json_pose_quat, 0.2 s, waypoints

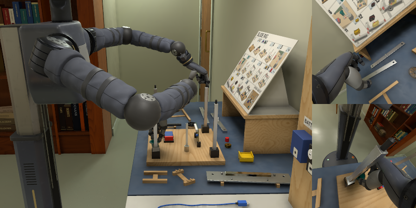R 370 -74 901, -11 -13 -99, -74 67 0, 8, tips 15 30 124, 15 64 125, 6 43 73, -10 40 65, -22 39 59. L 595 346 973, 0 0 -100, -100 3 0, 35, tips 15 -12 124, 15 -81 125, 7 -44 74, -10 -40 66, -21 -39 60. Base. Camera 362 -1112 1362, 1 95 -30, 100 -2 -2
{"right": {"position": [0.370, -0.074, 0.901], "rotation": [0.077, 0.404, -0.911, 0.035], "gripper": 0.008, "thumb": [0.015, 0.030, 0.124], "index": [0.015, 0.064, 0.125], "middle": [0.006, 0.043, 0.073], "ring": [-0.010, 0.040, 0.065], "little": [-0.022, 0.039, 0.059]}, "left": {"position": [0.595, 0.346, 0.973], "rotation": [0.001, 0.698, -0.716, 0.002], "gripper": 0.035, "thumb": [0.015, -0.012, 0.124], "index": [0.015, -0.081, 0.125], "middle": [0.007, -0.044, 0.074], "ring": [-0.010, -0.040, 0.066], "little": [-0.021, -0.039, 0.060]}, "base": [0.000, 0.000, 0.000]}

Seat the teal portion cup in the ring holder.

{"right": {"position": [0.368, -0.073, 0.902], "gripper": 0.012, "thumb": [0.015, 0.027, 0.124], "index": [0.016, 0.066, 0.126], "middle": [0.006, 0.043, 0.074], "ring": [-0.010, 0.040, 0.066], "little": [-0.021, 0.039, 0.059]}, "left": {"position": [0.595, 0.345, 0.973], "gripper": 0.034}}
